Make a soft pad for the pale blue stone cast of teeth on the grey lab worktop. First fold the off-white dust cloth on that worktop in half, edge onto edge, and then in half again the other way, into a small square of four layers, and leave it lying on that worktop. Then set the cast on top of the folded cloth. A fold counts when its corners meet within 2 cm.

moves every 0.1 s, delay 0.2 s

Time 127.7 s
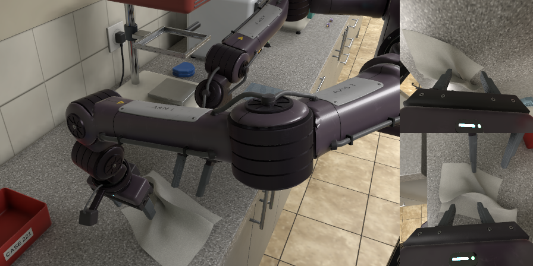C535 R496650406473582449412501548052e560569497 L468650400517592535410499544068e521565343

R504505481496501502491 L503506520501500501491
R501508488 L505509514
R499506494500500500491 L505507508500500500491
R500502498
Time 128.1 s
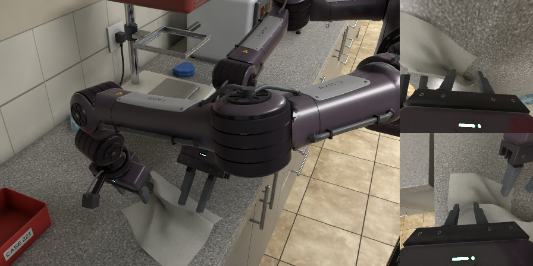C535 R497653397470578446413501550034e559574494 L467653409516592536410499544050e518567348

R501500501500500501491 L501500501500500500491
R502499501
R502499501500500500493 L502499500500500501491
Le499497502
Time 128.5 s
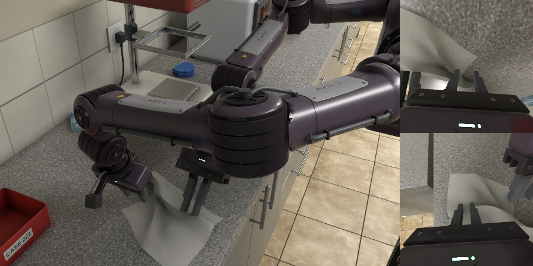C535 R497653396470578446413501550016e559574493 L468654410517592536410499544032e518567348

R501499500500500500497 L502499500500500500491
hold
L502500500500500500494
hold
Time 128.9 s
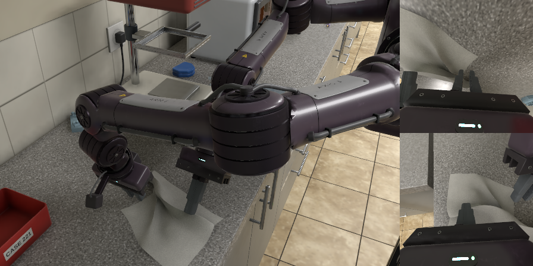C535 R497653396470578446413501550000e559574493 L468654410516592536410499544014e518566348

R502499501 L502499500500500500497
R501493506 L502497496499501500500
R500486513 L504496491498503501500
R495486523503500499500 L504496488498504501500
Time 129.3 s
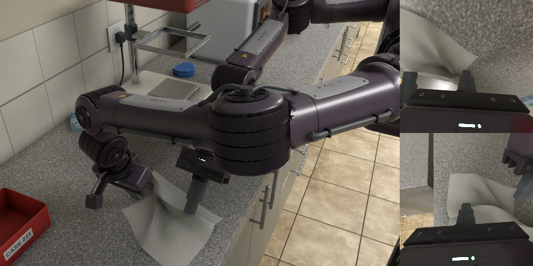C535 R497652397470578446413501550000e559574494 L468654409517592535411499545000e518566348

R490492530506500497500 L504497487498504501500
R485496534508500496500 L503499488497504501500
R483499535509500496500 L502501488
R486503529507500496500 L501503490499502500500
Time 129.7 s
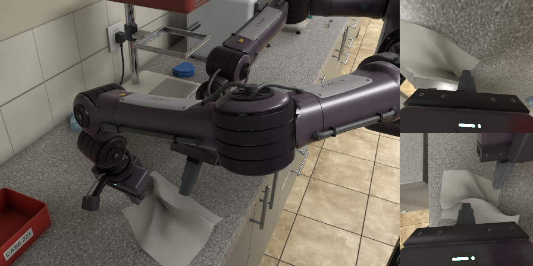C535 R492648409473583452413500550000e559568497 L469653404517594531413499550000e519565346

R491508521505500497500 L501505492499502500500
R496513512503500499500 L500506494
R500515505 L499506496
R502511501 L500504498
